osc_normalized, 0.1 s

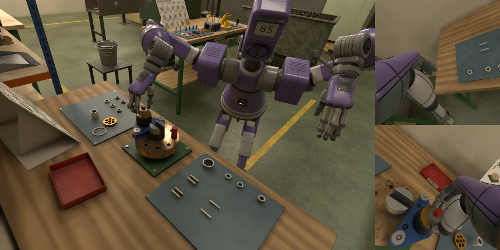R 510 -336 151, 0 0 -100, 94 -35 0, 35, tips 15 22 124, 23 71 126, 6 72 126, -10 40 66. L 487 240 257, 0 0 -100, -100 0 0, 96, tips 15 12 123, 21 -106 124, 4 -106 125, -13 -107 122. Base. Camera 1112 23 604, -77 -23 -60, -34 94 8

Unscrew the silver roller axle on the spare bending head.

[0.000, 0.002, -0.002, 0.004, -0.003, -0.338, 0.26, 0.000, 0.000, 0.000, 0.000, 0.000, 0.000, 0.000, 0.000, 0.000, 0.000, 0.000, 0.000, 0.000, 0.000, 0.000, 0.000, 0.000, 0.000, -1.00, 0.000, 0.000, 0.000, 0.000, 0.000, 0.000, 0.000, 0.000, 0.000, 0.000, 0.000, 0.000, 0.000, 0.000, 0.000]
